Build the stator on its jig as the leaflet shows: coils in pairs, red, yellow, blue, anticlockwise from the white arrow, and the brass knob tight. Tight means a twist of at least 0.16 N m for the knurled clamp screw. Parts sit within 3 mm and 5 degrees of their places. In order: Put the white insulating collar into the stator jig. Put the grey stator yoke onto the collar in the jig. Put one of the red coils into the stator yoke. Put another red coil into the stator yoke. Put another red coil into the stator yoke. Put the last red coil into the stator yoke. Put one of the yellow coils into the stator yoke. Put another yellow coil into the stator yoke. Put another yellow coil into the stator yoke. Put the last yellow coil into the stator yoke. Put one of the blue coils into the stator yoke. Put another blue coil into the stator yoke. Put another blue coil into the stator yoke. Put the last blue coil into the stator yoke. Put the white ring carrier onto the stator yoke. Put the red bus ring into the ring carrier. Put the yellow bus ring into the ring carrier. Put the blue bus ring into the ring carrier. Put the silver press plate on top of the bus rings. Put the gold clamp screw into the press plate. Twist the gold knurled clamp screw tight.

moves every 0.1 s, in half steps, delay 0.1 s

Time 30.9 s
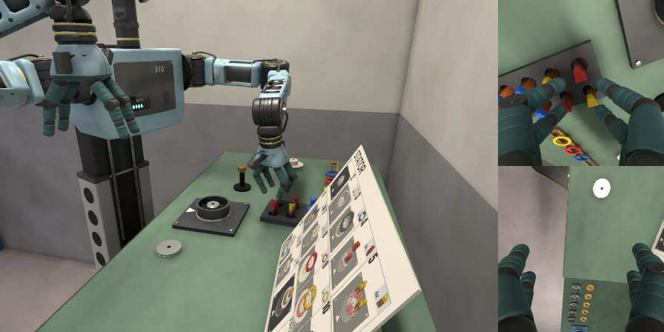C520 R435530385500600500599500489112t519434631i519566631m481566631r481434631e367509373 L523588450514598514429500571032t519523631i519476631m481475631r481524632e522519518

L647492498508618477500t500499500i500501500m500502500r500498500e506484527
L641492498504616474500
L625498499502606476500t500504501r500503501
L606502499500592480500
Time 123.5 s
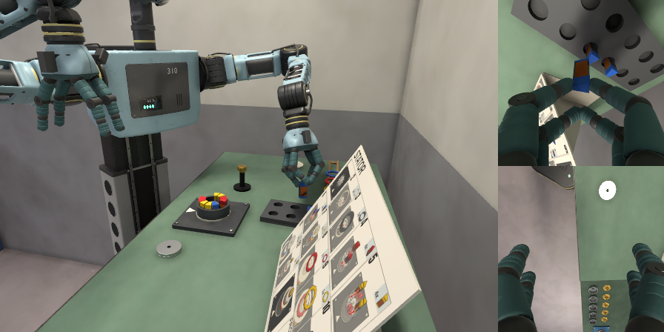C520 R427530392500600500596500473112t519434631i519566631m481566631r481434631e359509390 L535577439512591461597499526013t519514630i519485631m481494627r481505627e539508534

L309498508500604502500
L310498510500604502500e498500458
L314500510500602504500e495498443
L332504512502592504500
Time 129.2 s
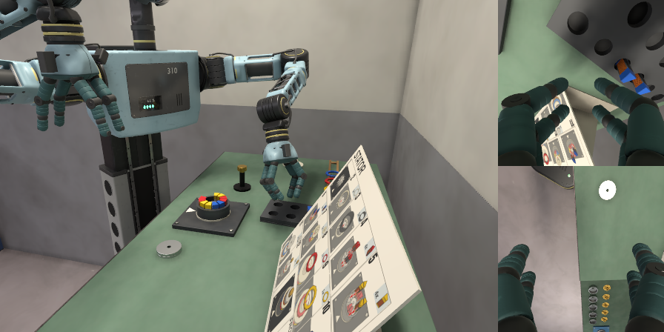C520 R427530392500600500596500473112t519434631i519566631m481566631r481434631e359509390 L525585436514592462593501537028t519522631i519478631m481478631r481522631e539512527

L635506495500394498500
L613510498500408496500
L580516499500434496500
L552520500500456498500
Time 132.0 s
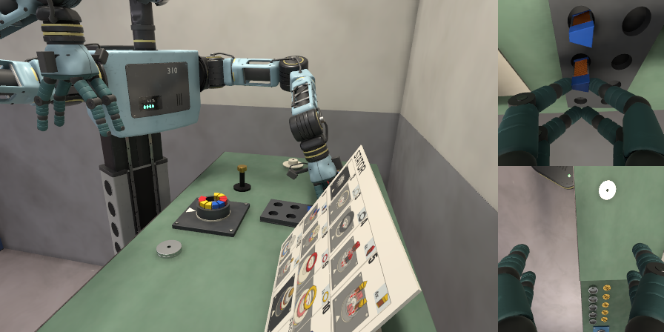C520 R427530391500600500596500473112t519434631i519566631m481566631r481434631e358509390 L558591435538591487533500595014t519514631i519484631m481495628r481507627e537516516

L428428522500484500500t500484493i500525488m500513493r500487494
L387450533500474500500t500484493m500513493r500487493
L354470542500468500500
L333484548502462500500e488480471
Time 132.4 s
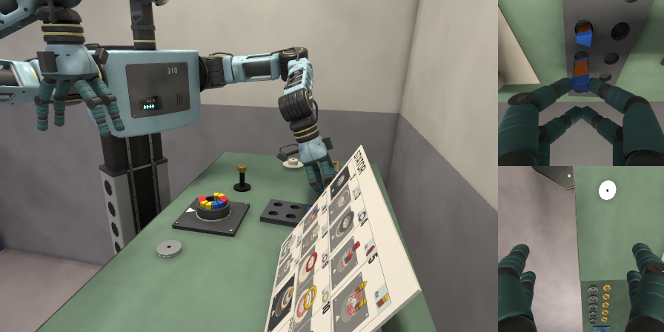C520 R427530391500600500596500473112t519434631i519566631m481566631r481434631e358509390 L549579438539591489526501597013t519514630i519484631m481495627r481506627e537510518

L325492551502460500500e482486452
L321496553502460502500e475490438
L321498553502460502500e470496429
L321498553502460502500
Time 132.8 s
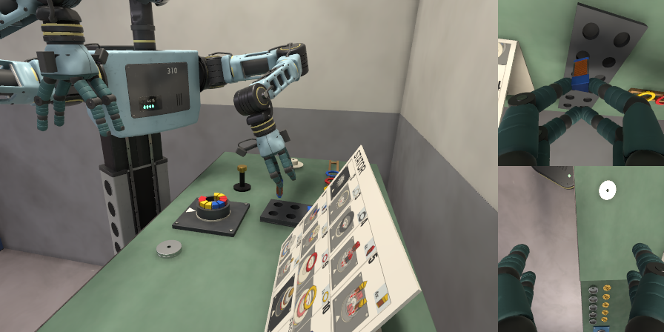C520 R427530391500600500596500473112t519434631i519566631m481566631r481434631e359509390 L523578445541591497506501600013t519514630i519484631m481495627r481506627e535507512

L323498553502460500500
L331502552500462500500
L347508547500466500500
L383516536500474502500
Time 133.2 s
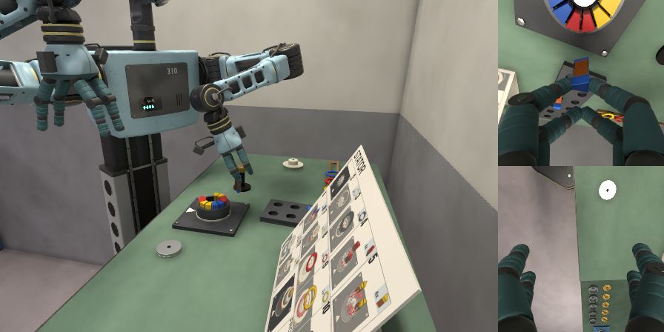C520 R427530391500600500596500473112t519434631i519566631m481566631r481434631e359509390 L495577453541591506485501599013t519514630i519484631m481495627r481506627e528508499

L419520527502482502500i500526487
L454516516
L479510510
hold
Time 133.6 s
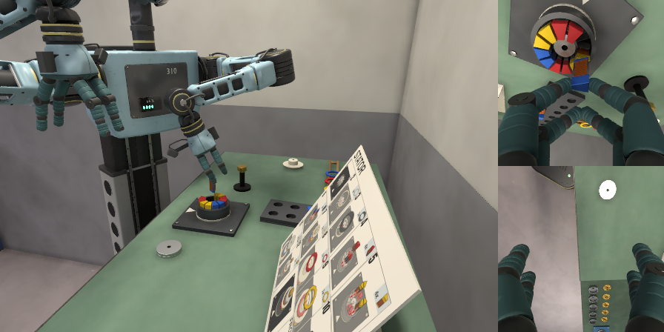C520 R426530391500600500596500473112t519434631i519566631m481566631r481434631e359509390 L480580457540591511473500596013t519514630i519484631m481495627r481506627e522512490

hold
hold
hold
L500508502
L500520502
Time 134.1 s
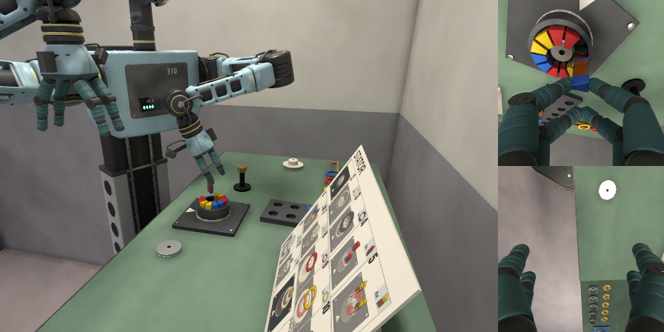C520 R427530391500600500596500473112t519434631i519566631m481566631r481434631e359509390 L479581458539591511473500596013t519514630i519484631m481495627r481506627e521512489

L500532502
L498538502498502500500e493512491
L498542504
L498544504
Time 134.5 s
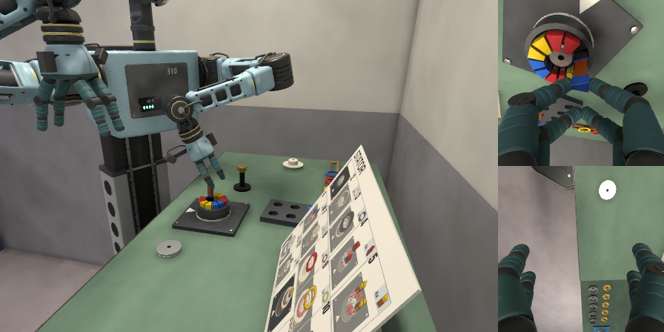C520 R427530391500600500596500473112t519434631i519566631m481566631r481434631e359509390 L479585457539591511473500596013t519514630i519484631m481495627r481506627e521514489

L498542504
L498534502
L500522502
L500512502
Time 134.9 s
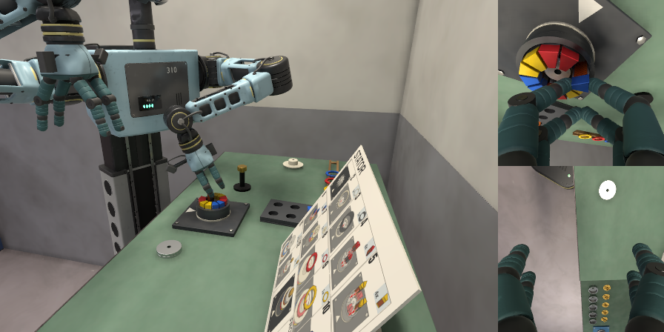C520 R427530391500600500596500473112t519434631i519566631m481566631r481434631e358509390 L479591458539591511474500596013t519514630i519484631m481495627r481506627e520517487

hold
hold
hold
L500500502500502500500t500492497i500514495m500507497r500494497
L500498502t501500500i500501500m500501500r500501500
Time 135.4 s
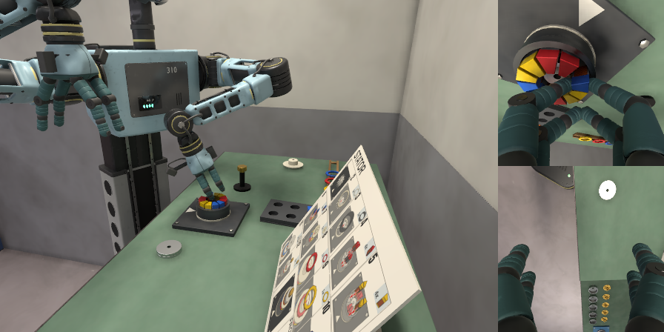C520 R427530391500600500596500473112t519434631i519566631m481566631r481434631e358509390 L479593457539591510474500596013t519514630i519484631m481495627r481506627e520518487

Lt500502500i500498500m500498500r500502500
Lt500504500i500496500m500496500r500504500
Lt500506500i500495499m500491501r500507501
Lt500506500m500489502r500509502
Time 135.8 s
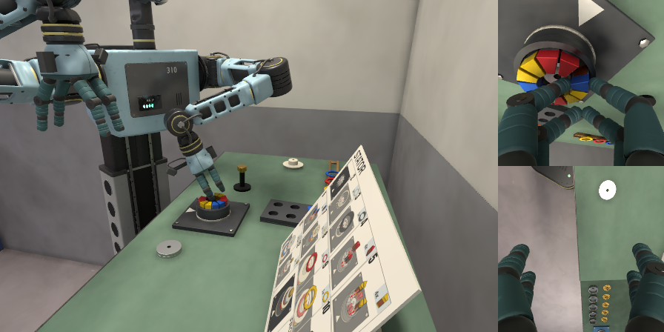C520 R427530391500600500596500473112t519434631i519566631m481566631r481434631e358509390 L478593457539591510474500597018t519516631i519482632m481493628r481509628e520517487

Li500498500m500489503r500509503
Lt500501500
L500498504i500501500m500495501r500504501
L502486504m500497501r500503501
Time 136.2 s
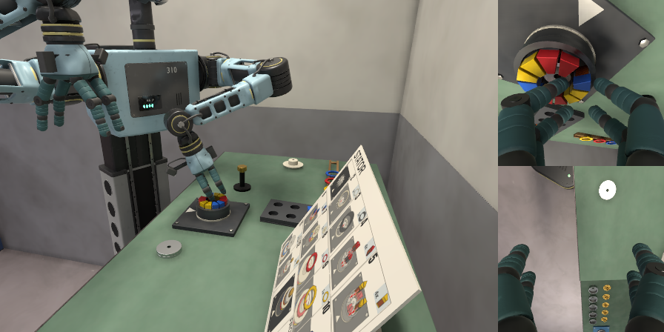C520 R427530391500600500596500473112t519434631i519566631m481566631r481434631e359509390 L479593457539591510474500597027t519522631i519478631m481482630r481518630e520517487

L506474503t500501501i500499500m500497501r500503501
L526460496500506500500i500499500
L553456488500512500500t500501500
L590462480500522500500m500499500
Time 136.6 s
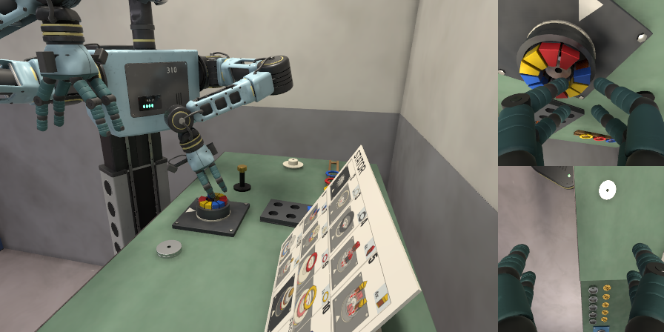C520 R427530391500600500596500473112t519434631i519566631m481566631r481434631e358509390 L480590457539591510475500597028t519522631i519478631m481479631r481521631e521516488

L621474470500530500500
L643486466500536500500
L656494463500538498500e547478582
L660500461498540498500e541482582
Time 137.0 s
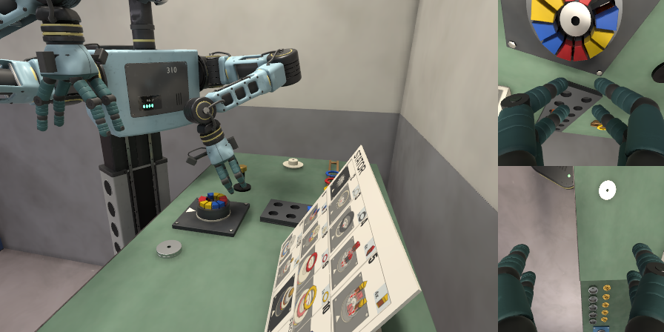C520 R427530391500600500596500473112t519434631i519566631m481566631r481434631e358509390 L496585453540592504489500599028t519522631i519478631m481478631r481522631e529511499

L660500461498540498500e534488575
L660502461498540498500e528496569
L660502463498540498500e521498558
L647506466498538498500e516506546
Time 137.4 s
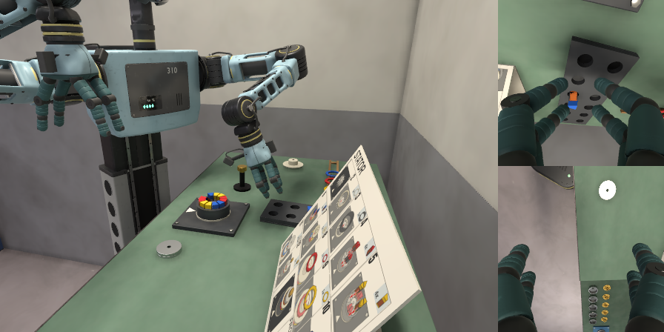C520 R427530391500600500596500473112t519434631i519566631m481566631r481434631e358509390 L521585446540592496510500599028t519522631i519478631m481478631r481522631e535509511

L629512471498532498500
L594518478498524498500
L561520487498516498500
L533516495
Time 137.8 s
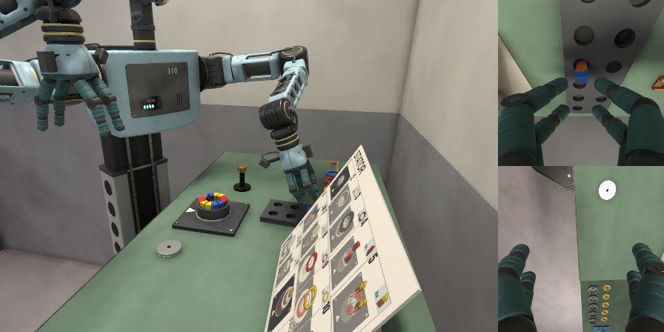C520 R427530391500600500596500473112t519434631i519566631m481566631r481434631e358509390 L542587440539592489528500596028t519522631i519478631m481478631r481522631e537510517

hold
hold
hold
L500500502500500500500
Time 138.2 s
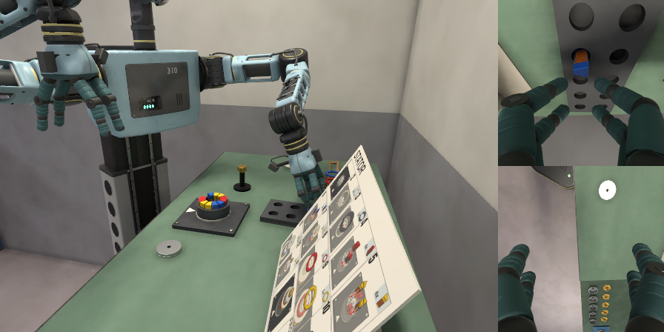C520 R427530391500600500596500473112t519434631i519566631m481566631r481434631e358509390 L546589439539591487532500595028t519522631i519478631m481478631r481522631e537512517

hold
hold
L498510502
L498522502500502500500
L498530502
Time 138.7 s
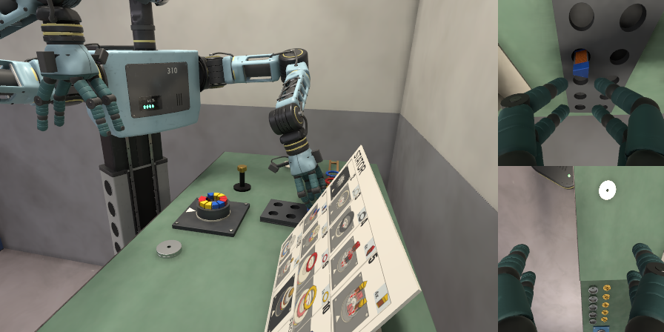C520 R427530391500600500596500473112t519434631i519566631m481566631r481434631e358509390 L546590439539591487532500595028t519522631i519478631m481478631r481522631e537512517

L498532502t500495500i500505500m500505500r500495500
L498524500
L500514500i500505500m500505500r500495500
L500506502t500495500i500505500m500505500r500495500
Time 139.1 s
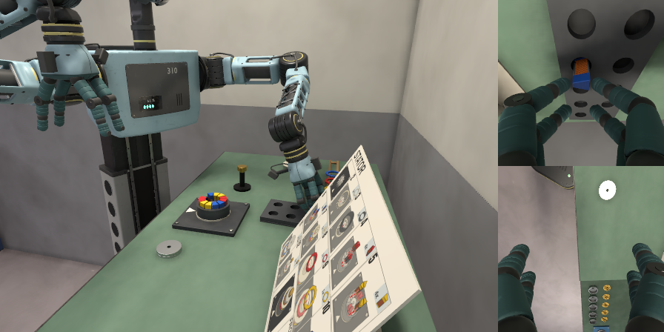C520 R427530391500600500596500473112t519434631i519566631m481566631r481434631e358509390 L546595439538591487533500595021t519518631i519481631m481482631r481518631e537514516

Lt500499500i500503499m500503499r500497499
Lt500493498i500511496m500511496r500489496
Lt500488495i500519492m500518492r500482492
Lt500485493i500523489m500521489r500478489
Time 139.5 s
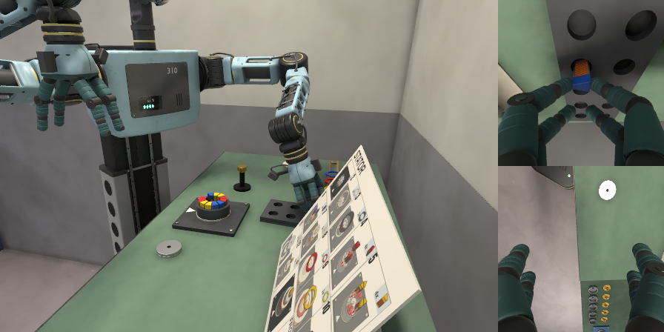C520 R427530391500600500596500473112t519434631i519566631m481566631r481434631e358509390 L546595439538591487533500595015t519516631i519485631m481489629r481511630e537515516

Lm500515492r500485492
L500496502t500485494i500523489m500514493r500486493
L500484502
L500468502
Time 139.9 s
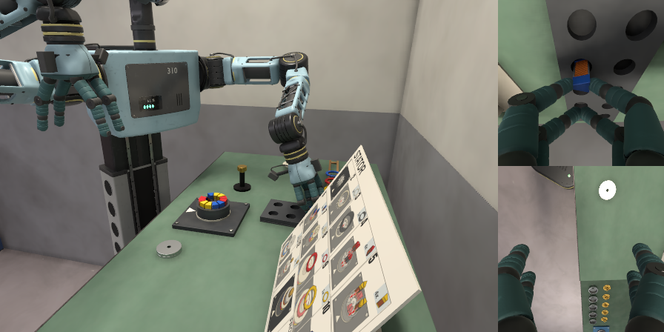C520 R427530391500600500596500473112t519434631i519566631m481566631r481434631e358509390 L546595439538591487533500595013t519514630i519485630m481494627r481505627e537515516

L498442502
L494422503500498500500e499458512
L475418510500490500500
L448426516500476500500
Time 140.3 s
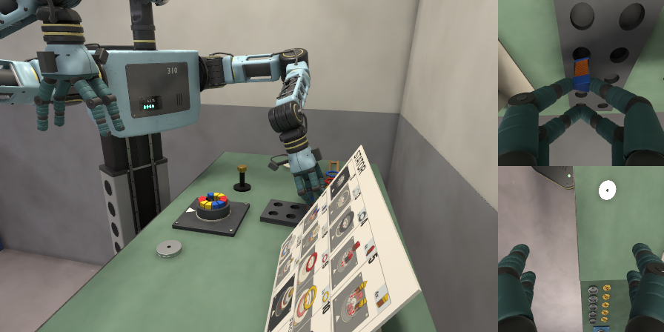C520 R427530391500600500596500473112t519434631i519566631m481566631r481434631e358509390 L546586439539591487532500595013t519514630i519485630m481494627r481505628e537511518

L408448524500458500500
L375466532502442500500
L350482539502430500500e472488429
L336490542502424500500e467492421
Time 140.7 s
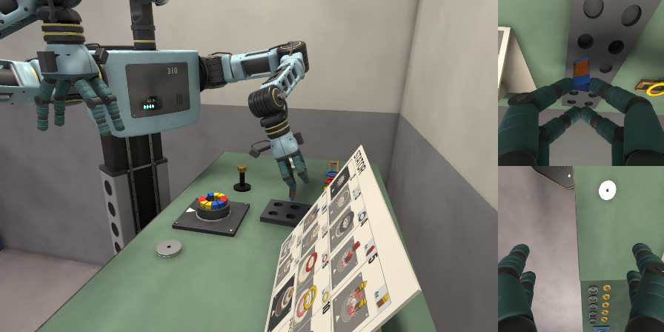C520 R427530392500600500596500473112t519434631i519566631m481566631r481434631e359509390 L534579442540591493515501599013t519514630i519485630m481494627r481505628e536506515

L330494546502420500500e459500412
L326496545500420500500e453508410
L326496545500420500500e447516409
L328498546502422500500e443520413
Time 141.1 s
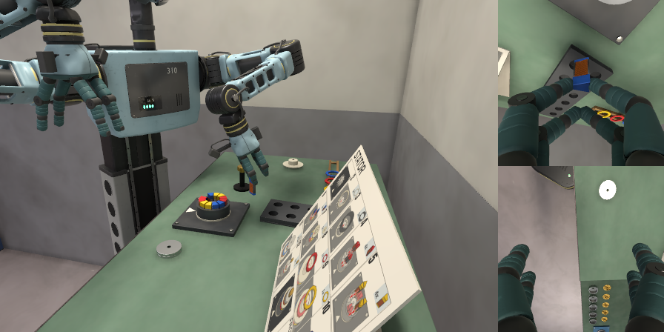C520 R427530391500600500596500473112t519434631i519566631m481566631r481434631e359509390 L505577449539591512469501595013t519514630i519485630m481494627r481505628e530505503

L342502543502428500500e444520423
L362508536502436502500
L399516528502452502500
L432520520500468502500
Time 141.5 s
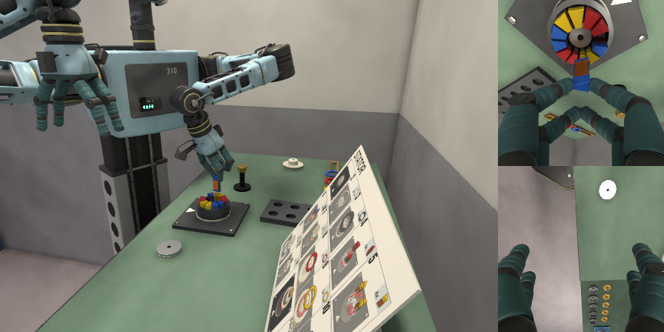C520 R426530391500600500596500473112t519434631i519566631m481566631r481434631e359509390 L481578455532591526436501577013t519514630i519485630m481494627r481505628e521508490

L463516513
hold
L492504505
hold
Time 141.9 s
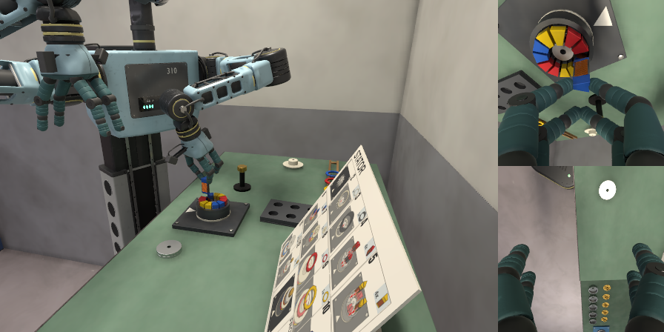C520 R427530391500600500596500473112t519434631i519566631m481566631r481434631e359509390 L475580457529591529428500570013t519514630i519485630m481494627r481505628e518511486

hold
hold
L500508502
L502518502
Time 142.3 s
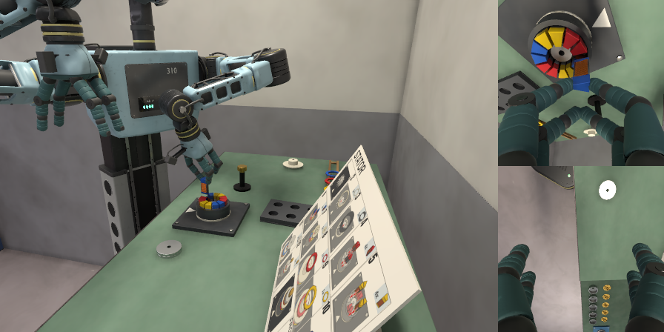C520 R427530391500600500596500473112t519434631i519566631m481566631r481434631e359509390 L474580457528591529428500570013t519514630i519485630m481494627r481505628e518511486

L502530502
L502538502
L500544502500502500500
L500546502
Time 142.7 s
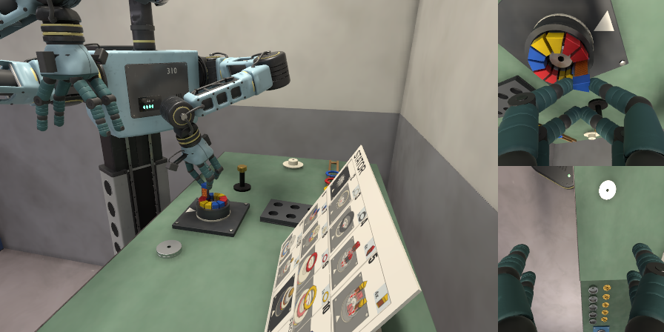C520 R427530391500600500596500473112t519434631i519566631m481566631r481434631e359509390 L475585457528591529428500570013t519514630i519485630m481494627r481505628e518513486

L500542502
L500536502
hold
L500512504
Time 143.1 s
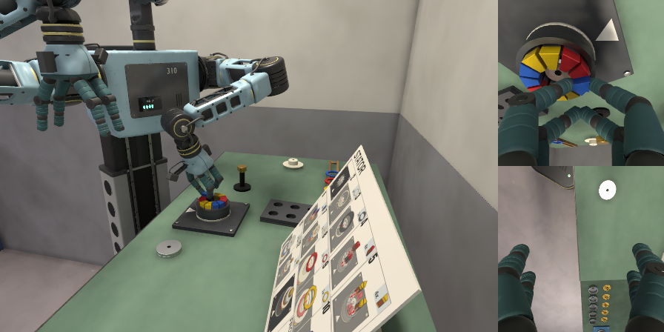C520 R427530391500600500596500473112t519434631i519566631m481566631r481434631e359509390 L475592457529591529429500570013t519514630i519485630m481494627r481505628e517517485

hold
hold
hold
L500498502t500489496i500518492m500510495r500490495
L500496502t500496499i500506498m500504499r500496499
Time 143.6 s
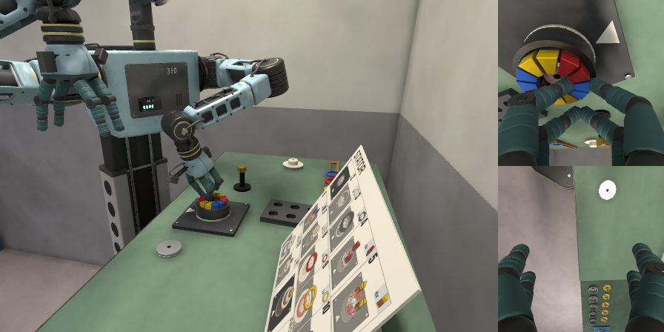C520 R427530391500600500596500473112t519434631i519566631m481566631r481434631e359509390 L475593457528591529429500570013t519514630i519485630m481494627r481505628e517518484

Lt500501500i500499500m500499500r500501500
Lt500503500i500497500m500497500r500503500
Lt500505500i500496500m500496500r500504500
hold
